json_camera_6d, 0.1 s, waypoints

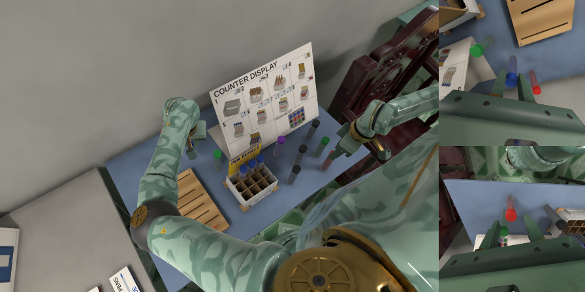R 378 13 860, -11 41 91, -65 66 -38, 50. L -93 -10 862, 1 34 94, -100 3 0, 25. Base. Camera 893, -2 -51 -86
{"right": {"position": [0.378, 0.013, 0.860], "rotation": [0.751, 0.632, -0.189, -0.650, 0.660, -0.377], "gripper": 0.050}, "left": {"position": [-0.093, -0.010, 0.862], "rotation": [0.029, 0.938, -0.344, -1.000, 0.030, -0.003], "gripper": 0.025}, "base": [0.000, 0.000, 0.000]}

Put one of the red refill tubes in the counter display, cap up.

{"right": {"position": [0.378, 0.013, 0.859], "rotation": [0.753, 0.630, -0.189, -0.649, 0.662, -0.376], "gripper": 0.050}, "left": {"position": [-0.049, 0.048, 0.793], "rotation": [0.021, 0.936, -0.352, -1.000, 0.023, 0.003], "gripper": 0.015}, "base": [0.000, 0.000, 0.000]}
